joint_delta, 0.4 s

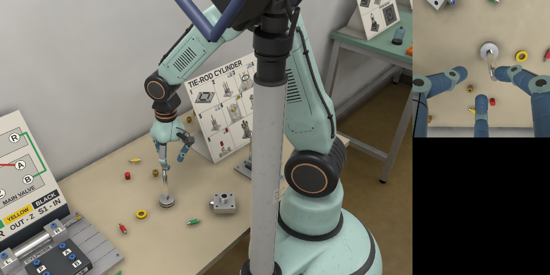R joints -26 14 122 -3 41 -41, 358 173 171, 0 0 -100, 36 93 -1, 40, tips 0 -28 147, 24 14 147, -24 14 147. Torso joints 320. Base. Camera -405 609 916, 64 -47 -61, -60 -80 0

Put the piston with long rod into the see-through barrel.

R477513480501504522501t500499500i500500500m500500500 B500500500
